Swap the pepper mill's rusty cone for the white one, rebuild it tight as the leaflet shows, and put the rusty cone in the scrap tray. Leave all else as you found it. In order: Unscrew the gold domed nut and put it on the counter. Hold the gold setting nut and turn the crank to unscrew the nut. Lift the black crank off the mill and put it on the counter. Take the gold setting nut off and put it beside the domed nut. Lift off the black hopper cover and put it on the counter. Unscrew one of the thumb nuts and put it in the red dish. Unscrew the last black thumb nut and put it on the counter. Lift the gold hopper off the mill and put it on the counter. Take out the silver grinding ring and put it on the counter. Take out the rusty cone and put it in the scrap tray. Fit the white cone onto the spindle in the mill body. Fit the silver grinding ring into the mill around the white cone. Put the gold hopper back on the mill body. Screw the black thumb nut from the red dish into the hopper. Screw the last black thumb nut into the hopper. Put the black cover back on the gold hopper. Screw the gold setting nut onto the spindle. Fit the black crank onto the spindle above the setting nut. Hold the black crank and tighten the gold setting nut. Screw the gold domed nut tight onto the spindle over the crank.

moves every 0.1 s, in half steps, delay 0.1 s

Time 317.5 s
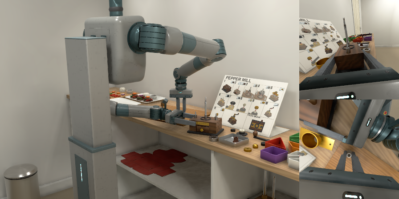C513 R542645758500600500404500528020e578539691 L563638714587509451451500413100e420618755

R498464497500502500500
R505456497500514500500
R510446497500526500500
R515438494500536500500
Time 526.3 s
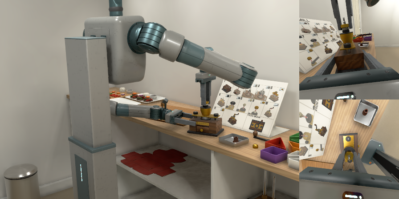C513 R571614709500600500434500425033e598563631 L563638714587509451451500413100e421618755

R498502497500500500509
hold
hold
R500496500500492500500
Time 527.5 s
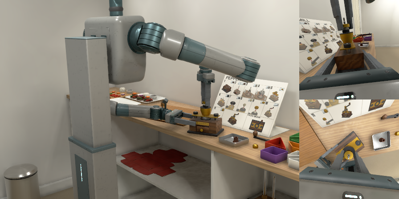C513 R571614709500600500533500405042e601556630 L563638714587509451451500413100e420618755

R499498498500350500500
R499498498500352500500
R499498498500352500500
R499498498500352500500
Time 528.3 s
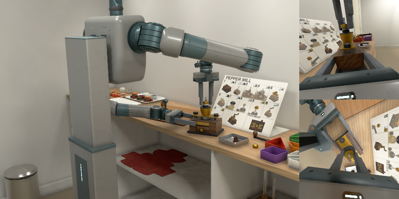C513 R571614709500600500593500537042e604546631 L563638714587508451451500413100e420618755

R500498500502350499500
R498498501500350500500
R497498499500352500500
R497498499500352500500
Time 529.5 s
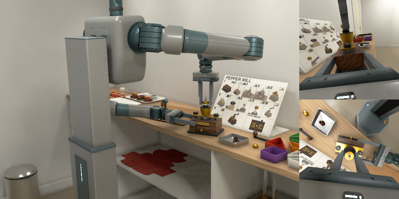C513 R571613709500600500409500542042e606534633 L563638714587509451451500413100e420618755

R499498498500396500500
R500498500500440500500
hold
R497500499500492500476
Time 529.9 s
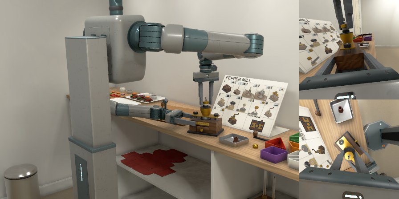C513 R571613709500600500402500479042e607531634 L563638714587509451451500413100e420617754

hold
hold
R499500498
hold
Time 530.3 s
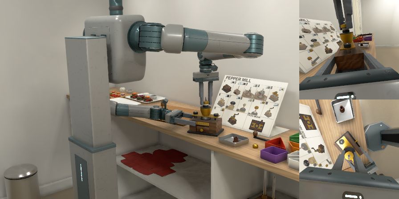C513 R571613709500600500403500477034e607531634 L563638714587508452451500413100e420618754

R499502498
R497504499500508500500
R497506499500544500500
R497504499500588500500
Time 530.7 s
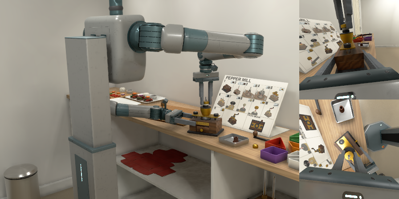C513 R571613709500600500402500479034e607531634 L563638714587508451451500413100e420618754

R499504498500624500500
R499504498500642500500
R499504498500648500500e499524494
R499504498500650500500e497524495
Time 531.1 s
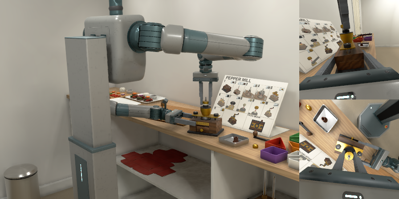C513 R571614709500600500408500540033e606534633 L563638714587509452451500413099e420617754

R499504498500650500500e498524497
R501504497500652500500e497526495
R501504497500652500500
R501504497499652498500
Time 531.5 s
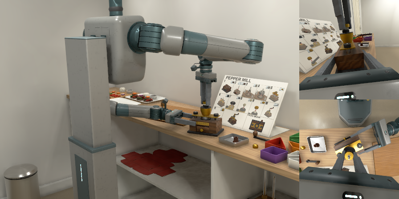C513 R570614709499600501465499594033e606537632 L563638714587508452451500413100e421618755

R502504496497652499500
R502504496497650499500
R502504496497650499500
R502504496497650499500
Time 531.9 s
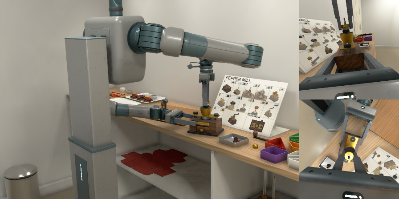C513 R570614709499600501544500590033e605542631 L563638714587509452451500413100e421618755

R501504497497652499500e493528499
R501506497497652499500e493528499
R500506496497652499500e491528500
R500506496497652499500e491530500
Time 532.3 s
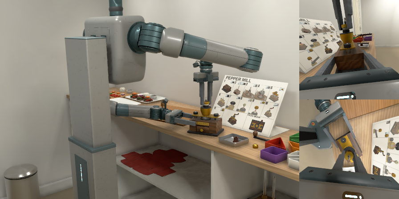C513 R571614710499600501595501530033e604546631 L563638714587509452451500413100e421618755

R500506496497652499500
R500506496497652499500
R500506496497652499500
R499506494497652499500
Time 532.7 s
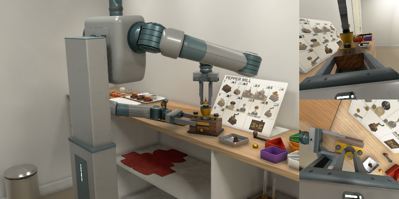C513 R571614710500600501587501451033e603550631 L563638714587509451451500413100e421618755

R499506494498652501500
R499508494498650501500
R499506494498650501500e487536501
R499506494498650501500e486534503
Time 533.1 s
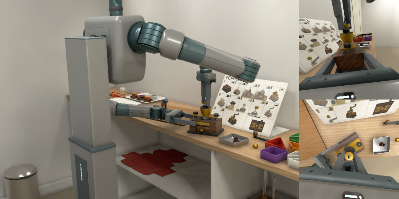C513 R571614710500600501534501406033e601556630 L563638714587509451451500413100e421618755

R499506494498652501500e485536502
R499506494497644502500e483538503
R497506495496606500500e486530503
R497506495497562499500
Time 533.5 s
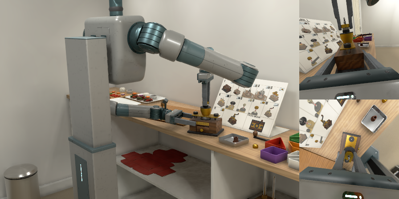C513 R571614709500600501457501410033e599561630 L563638714587509451451500413100e421618755

R497506495497528499500
hold
R498506497
hold
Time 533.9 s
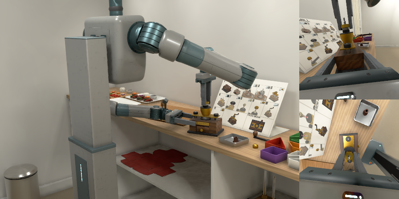C513 R571614709500600501434501425033e598563630 L563638714587508451451500413100e421618754

hold
R498504497
R498502497498500501514
R498502497498500501511
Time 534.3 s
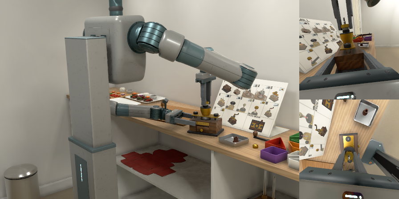C513 R571614709500600501434501425033e598563630 L563638714587509451451500413100e421618755

hold
hold
R497494499500498500500
R497484499500484500500
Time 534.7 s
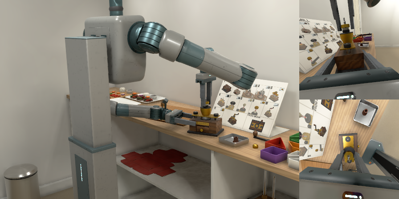C513 R571614709500600500434500425044e598564630 L563638714587508451451500413100e420618755

R498472501500470500500e516462507
R500460500500456500505e525440507
R502454499499450498500e526436509
R499450498500448500497e523436508
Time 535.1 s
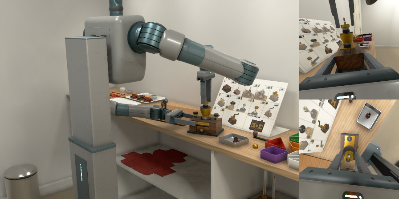C513 R571610709500600500447500415049e599559631 L563638714587509451451500413100e420618755

R502450496500448500495e523428503
R515458487500448500500e522434485
R532470475500448500500e518448467
R545482465500448500500e515464453
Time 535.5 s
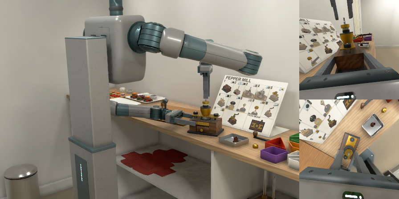C513 R572603708500600500473500404044e603549631 L563638714587509451451500413100e420618754

R552488462500450500494
R557500459500450500500
R562512456500448500500
R564524455500448500500
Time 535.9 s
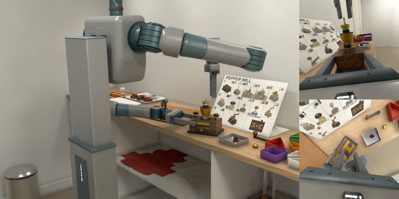C513 R581602702500600500500500400038e605544623 L563638714587509451451500413100e420618755

R567528453500448500500
R569528452500448500500
R569526452499448498500
R566526451499448498500
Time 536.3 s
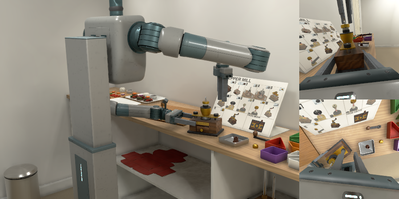C513 R591606695500600500528500404038e605543612 L563638714587509451451500413100e420618755

R565528452499448498500
R565528452500448500500
R565528452500448500500
R566528454500448500500
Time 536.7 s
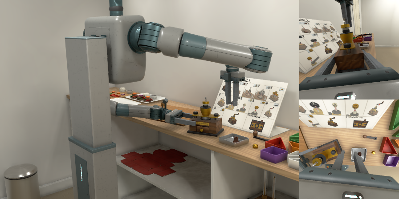C513 R602611688500600500554500416038e604542604 L563638714587508451451500413100e420618755

R566528454502448499503
R562530456501448497500
R558530456501448497497
R554534458499448498500e496494472
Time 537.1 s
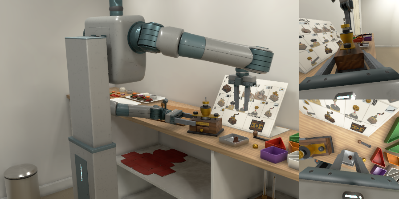C513 R611615681499600500573501432041e603542596 L563638714587509451451500413100e420618755

R555536460499448498500
R556538461500448500500
R558538460500448500500
R557538459502448499500
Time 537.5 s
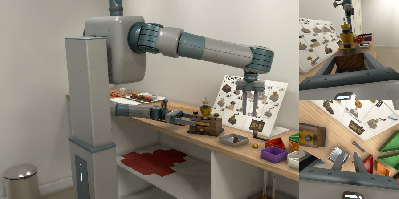C513 R621622674499600500591501458036e602541592 L563638714587509452451500413100e420618755

R557536459501448497500
R557538459501448497500
R557538459499448498500
R557538459499448498500
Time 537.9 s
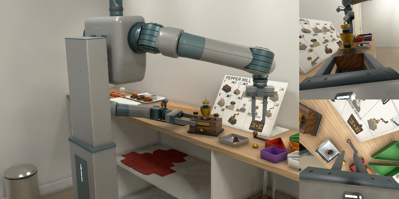C513 R630628667500600500599501486036e601542589 L563638714587508451451500413100e420618755

R554536461499448498500
R539534471501448497500
R522530483502448499500
R507528492500448500500
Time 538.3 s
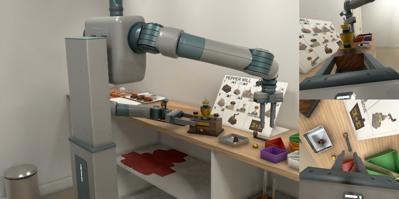C513 R638634662500600500599500514036e601544589 L563638714587509451451500413100e420618755

R501524497500448500500e501504511
R498524501499448498500
R497522502501452497500
R497516502501464497500
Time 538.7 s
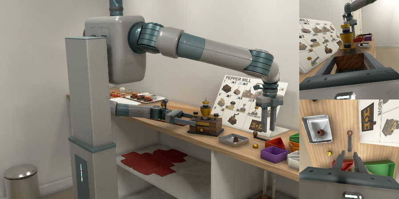C513 R639638661499600500591500541036e601545589 L563638714587509451451500413100e420618755

R497508502
hold
R497500502500498500500
hold
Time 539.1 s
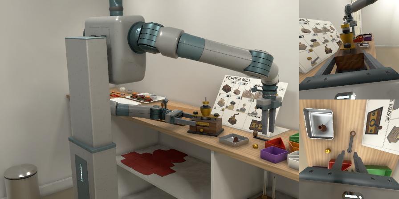C513 R639640661500600500585500552036e601545590 L563638714587508451451500413100e420618755

hold
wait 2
R498512501497500499500
R499528503496502498500
R500542504
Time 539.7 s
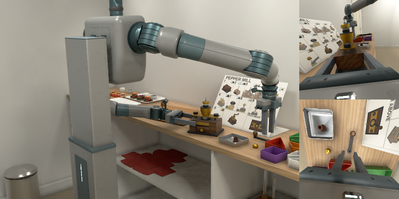C513 R639641661500600500586500552036e601546590 L563638714587509451451500413100e420618755

R500544504495504496503
R498536501
R497526502496502498494
R498518501
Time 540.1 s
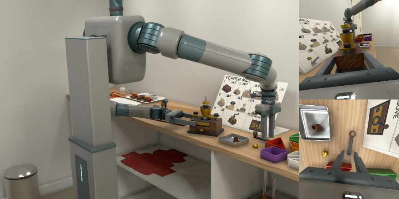C513 R639648662501600498586500550039e600549593 L563638714587508451451500413100e420618755

R499514498
R499514498
R497512499
R498508501
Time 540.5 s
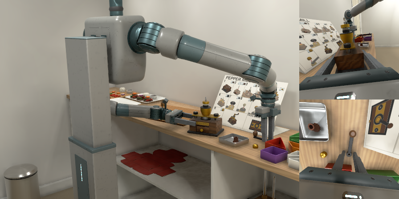C513 R639650662502600497587500550033e600551594 L563638714587509451451500413100e420618755

R498504501500500500503
hold
R498498501500500500496
hold
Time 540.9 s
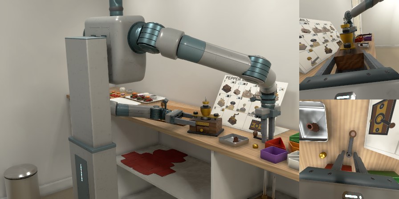C513 R639652662502600497586500550036e600551595 L563638714587508451451500413100e420618755

hold
hold
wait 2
R497500499500500500477
hold
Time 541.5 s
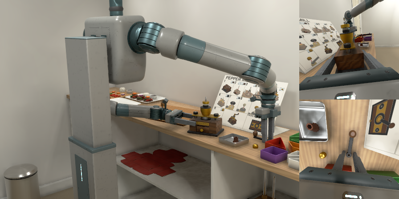C513 R639652662502600497586500550032e600551595 L563638714587508451451500413100e420618755

hold
hold
hold
hold
R497492499502500499500
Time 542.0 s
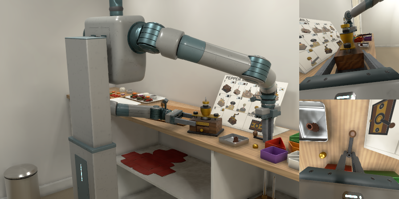C513 R639652662501600497586500550021e600551595 L563638714587509451451500413100e420618755

R497484499503500501500
R498476501
R498472501504500502500
R498472501504500502500
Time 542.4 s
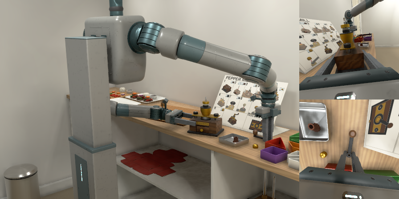C513 R639651662501600498586500550021e600551594 L563638714587508451451500413100e420618755

R496474500504500502500
hold
R497488502
hold
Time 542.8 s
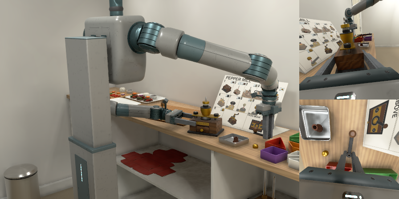C513 R639647662500600500586500550021e600549592 L563638714587509451451500413100e420618755

hold
hold
R491476505500512500500
R485454511500526500500
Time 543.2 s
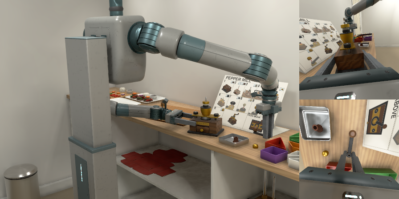C513 R639646662500600500587500550021e600549592 L563638714587509452451500413100e420618755

R480436514500536500500e506472490
R472428516500540500500e507468492
R457426526501542502500
R441424538501542502500
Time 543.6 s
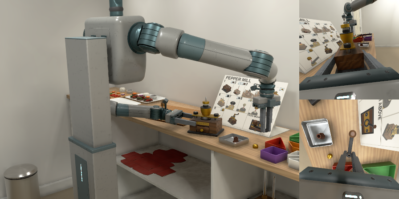C513 R636638664500600500594500533021e601546591 L563638714587509451451500413100e420618755

R428426548501542502500
R423424551500542500500
R421424552500542500500
R419424552498542501500
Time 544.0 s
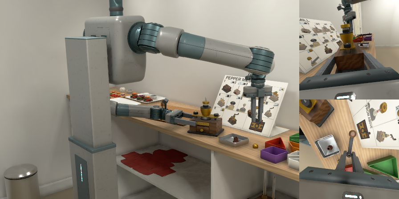C513 R626626671501600500599499511021e602542590 L563638714587509451451500413100e420618755

R419422552499544503500
R419420552499544503500
R418422551501544502500e514478540
R417426552501542502500
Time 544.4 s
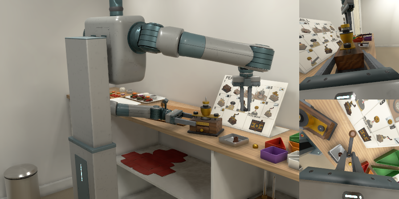C513 R614614679500600500599500487021e603540594 L563638714587509451451500413100e421618755

R414440555500542500500
R412454559498542501500
R408468561498542501500
R408474561501542502500
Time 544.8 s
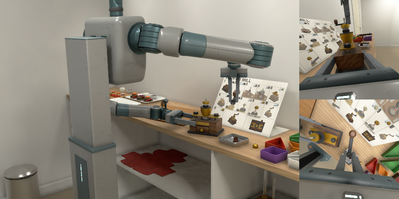C513 R602606687500600500595500467021e605537602 L563638714587509451451500413100e421618756

R407476559501542502500
R405476560501542502500
R407476559500544500500
R411478557500544500500
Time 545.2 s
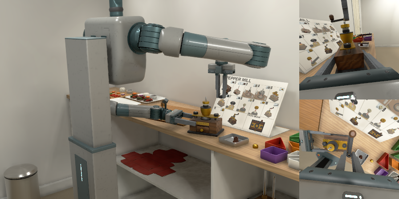C513 R587602698500600500583500444021e606539614 L563638714587509451451500413100e421618756

R427484546500542500500
R446492535500542500500
R461500524500542500500
R468502520501542502500
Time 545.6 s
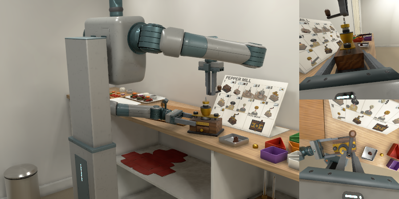C513 R577599705500600500570500428021e606540626 L563638714587509451451500413100e421618756

R470504519501542502500
R471504518500542500500
R478506515500542500500
R486510508502544499500e495508512
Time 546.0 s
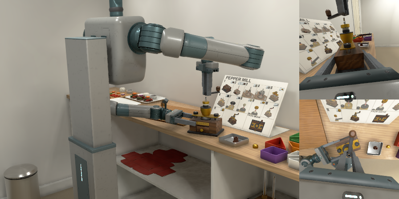C513 R572600708500600500549500413021e605543631 L563638714587509451451500413100e421618756

R493512504502544499500
R497512499502540499500
R497510499500530500500
hold
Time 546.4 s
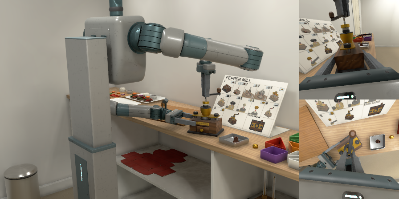C513 R571602709500600500528500404021e605544632 L563638714587509451451500413100e421618755

hold
hold
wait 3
R500498500
R503498501
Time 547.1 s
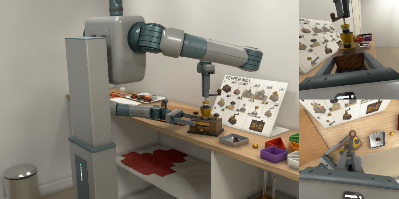C513 R571603709500600500523500403021e604545632 L563638714587509451451500413100e421618755

R504498502
hold
hold
hold
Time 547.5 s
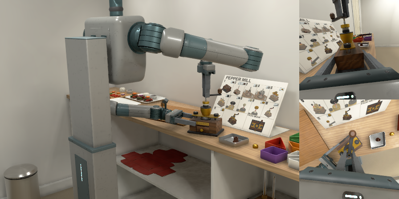C513 R571603710500600500523500403021e604545632 L563638714587509451451500413100e421618755

R497498499
hold
hold
R497502499
R497504499
